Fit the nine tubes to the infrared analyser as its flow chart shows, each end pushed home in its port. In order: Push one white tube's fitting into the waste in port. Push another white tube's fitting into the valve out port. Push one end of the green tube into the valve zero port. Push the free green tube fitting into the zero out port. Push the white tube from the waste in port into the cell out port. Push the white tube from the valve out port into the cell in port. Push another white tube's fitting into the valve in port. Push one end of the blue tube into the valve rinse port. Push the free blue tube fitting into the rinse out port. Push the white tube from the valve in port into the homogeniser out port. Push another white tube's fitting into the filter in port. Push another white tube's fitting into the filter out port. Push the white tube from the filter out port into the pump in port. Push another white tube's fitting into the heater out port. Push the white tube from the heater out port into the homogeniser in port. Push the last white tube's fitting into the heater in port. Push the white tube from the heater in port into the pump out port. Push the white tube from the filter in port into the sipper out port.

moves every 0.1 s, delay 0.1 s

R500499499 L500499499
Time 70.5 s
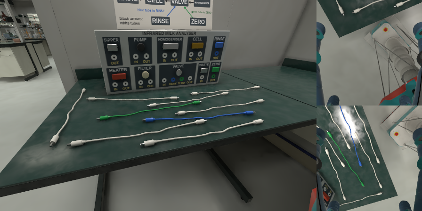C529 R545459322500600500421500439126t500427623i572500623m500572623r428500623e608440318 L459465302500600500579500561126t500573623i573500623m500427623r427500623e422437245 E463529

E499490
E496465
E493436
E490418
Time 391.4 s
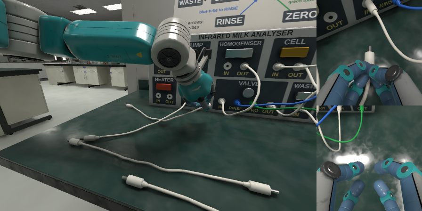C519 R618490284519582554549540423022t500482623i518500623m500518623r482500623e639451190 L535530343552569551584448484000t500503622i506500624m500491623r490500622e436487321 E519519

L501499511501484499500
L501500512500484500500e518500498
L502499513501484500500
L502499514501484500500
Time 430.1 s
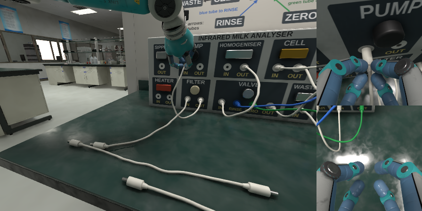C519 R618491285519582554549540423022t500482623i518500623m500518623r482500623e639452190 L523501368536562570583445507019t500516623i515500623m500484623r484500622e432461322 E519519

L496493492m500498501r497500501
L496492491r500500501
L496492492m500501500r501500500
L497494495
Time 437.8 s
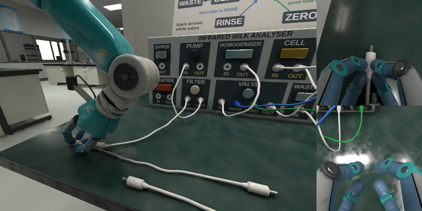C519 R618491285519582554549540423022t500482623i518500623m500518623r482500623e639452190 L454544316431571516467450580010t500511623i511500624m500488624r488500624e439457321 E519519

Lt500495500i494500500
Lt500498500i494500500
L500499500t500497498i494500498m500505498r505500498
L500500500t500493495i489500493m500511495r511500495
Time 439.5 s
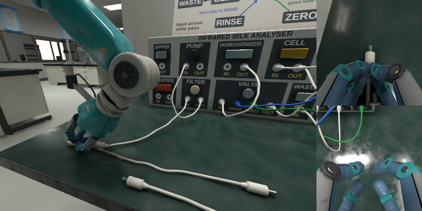C519 R618491285519582554549540423022t500482623i518500623m500518623r482500623e639452190 L455542316431571516467450580002t500505622i506500623m500490623r490500622e439457320 E519519

L505475502500503500500t500494497i490500494m500510495r510500495
L508473505499504500500t500493496i489500493m500511494r512500494
L509474508499503500500i487500492m500512493r513500493
L511479510500503500500t500492495i486500491m500514492r514500492
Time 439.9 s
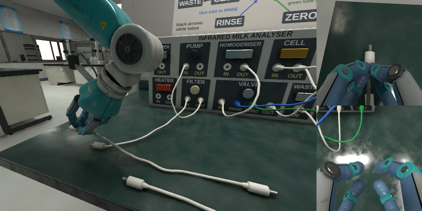C519 R618491285519582554549540423022t500482623i518500623m500518623r482500623e639452190 L457533318432571518470451582001t500505622i505500623m500490623r490500623e438450319 E519519

L513485511t500491495i485500491m500515492r515500492
L515489514t500490494i484500490m500516491r516500491
L516491516i483500489m500517490r518500490
L515493516t500489493i482500488m500518489r519500489
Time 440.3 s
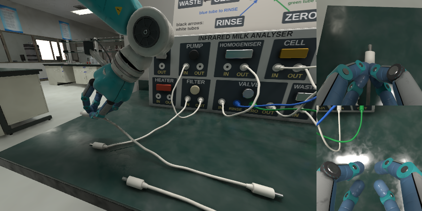C519 R618491285519582554549540423022t500482623i518500623m500518623r482500623e639452190 L463527324432571520472451582000t500504622i505500623m500490623r490500623e440447318 E519519

L514494515t500488492i481500486m500519487r520500487
L511496512t500487491i479500485m500521486r521500486
L508498508t500487491m500522485r522500485
L504498504t500486491i477500484m500523484r523500484
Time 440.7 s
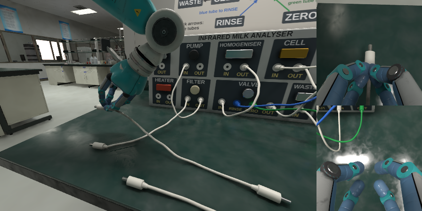C519 R618491285519582554549540423022t500482623i518500623m500518623r482500623e639452190 L469525330432571520472451582000t500504622i505500622m500491623r490500623e444448318 E519519

L501498501500501500500t500486490i476500482m500524483r524500483
Lt500485490i475500481m500525482r525500482
Lt500484489i474500480m500526481r526500481
Lt500484488i473500478m500527479r527500479
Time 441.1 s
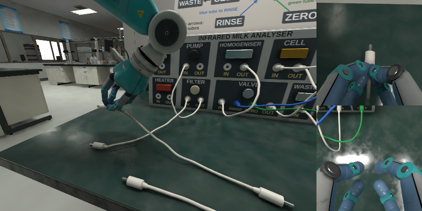C519 R618491285519582554549540423022t500482623i518500623m500518623r482500623e639452190 L470525331432571520473451583000t500503621i505500623m500491623r491500623e445448318 E519519

Lt500483487r528500478
Lt500482487i472500476m500529477r529500477
Lt500482486i471500475m500529476r530500476
Li470500474m500530475r531500475
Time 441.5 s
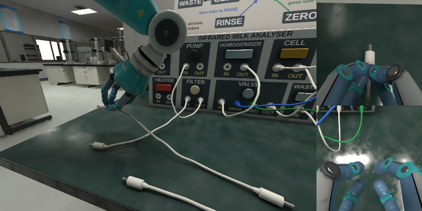C519 R618491285519582554549540423022t500482623i518500623m500518623r482500623e639452190 L470525331432571520473451582000t500503621i505500622m500491623r491500623e445448318 E519519

hold
hold
L501497502500503500500
L502497505501506500500t500482486
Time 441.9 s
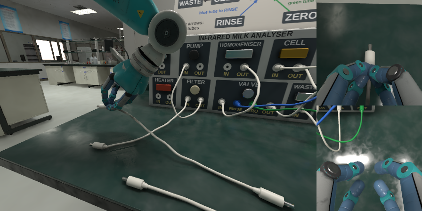C519 R618491285519582554549540423022t500482623i518500623m500518623r482500623e639452190 L470525332433571521474451583000t500503621i505500622m500491623r491500623e445448318 E519519

L503496507501510500500
L505496510500514501500
L506495511500515501500
L506495510501515500500
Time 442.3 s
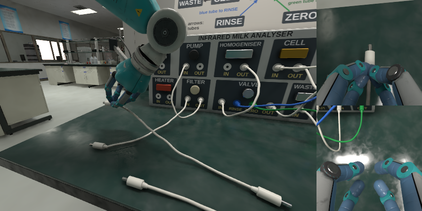C519 R618491285519582554549540423022t500482623i518500623m500518623r482500623e639452190 L472524336436570532488450586000t500503621i505500622m500491623r491500623e445447317 E519519

L506496510501516500500
L507497510501516500500
L508498510500515500500
L508498510500515500500e499494498
